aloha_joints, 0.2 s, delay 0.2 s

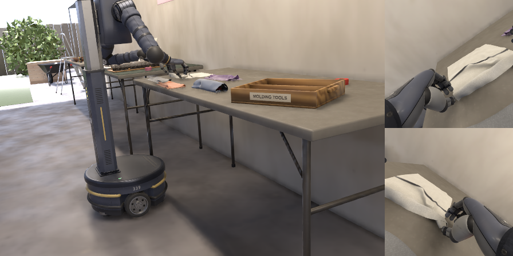R joints 14 42 -67 126 -27 -70 82, 421 -112 834, 37 9 -92, 93 0 37, 23, tips 15 29 124, 21 67 125, 4 67 125, -12 64 122, -28 66 109. L joints -4 33 -45 126 -28 -61 65, 421 115 835, 37 -9 -92, -93 0 -37, 11, tips 15 -34 124, 21 -61 125, 4 -60 125, -13 -58 122, -28 -60 109. Torso joints 736. Base. Camera -506 -2321 1086, 39 89 -25, 90 -42 -8
[-0.066, 0.580, -0.790, 2.194, -0.491, -1.065, 1.127, 0.12, 0.015, -0.034, 0.124, 0.021, -0.061, 0.125, 0.004, -0.060, 0.125, -0.013, -0.058, 0.122, -0.028, -0.060, 0.109, 0.253, 0.741, -1.168, 2.191, -0.480, -1.218, 1.439, 0.24, 0.015, 0.029, 0.124, 0.021, 0.067, 0.125, 0.004, 0.067, 0.125, -0.012, 0.064, 0.122, -0.028, 0.066, 0.109, 0.736, 0.000, 0.000, 0.000]

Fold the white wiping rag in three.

[0.035, 0.571, -0.759, 2.284, -0.264, -1.251, 1.001, 0.36, 0.015, -0.019, 0.124, 0.021, -0.075, 0.125, 0.004, -0.075, 0.125, -0.013, -0.071, 0.122, -0.028, -0.075, 0.110, 0.344, 0.738, -1.127, 2.277, -0.251, -1.339, 1.333, 0.42, 0.015, 0.017, 0.124, 0.021, 0.077, 0.125, 0.004, 0.076, 0.125, -0.012, 0.076, 0.122, -0.028, 0.079, 0.109, 0.736, 0.000, 0.000, 0.000]
